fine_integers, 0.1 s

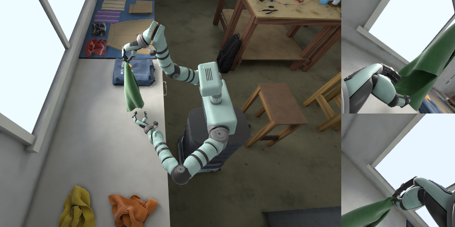R 602 -92 1335, 26 0 -97, 97 0 26, 0, tips 10 38 103, 18 48 104, 3 39 103. L 569 1 982, 0 -100 -7, -100 0 0, 44, tips 13 -11 105, 17 -68 106, 3 -68 106. Base. Camera 475 600 1932, -9 -53 -85, -100 7 6
60163,-9230,133492,20787,20810,2772,0,1038,3786,10342,1813,4762,10400,269,3940,10269,56877,72,98244,12623,-12647,11759,4369,1256,-1142,10461,1738,-6765,10578,349,-6778,10577,0,0,0

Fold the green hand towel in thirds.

60137,-9241,133522,20782,20812,2775,0,1798,6841,8328,1678,2884,9425,405,3303,9876,56862,-502,98009,13511,-13520,11115,4399,1263,-1114,10461,1736,-6785,10579,350,-6784,10573,-4,15,1
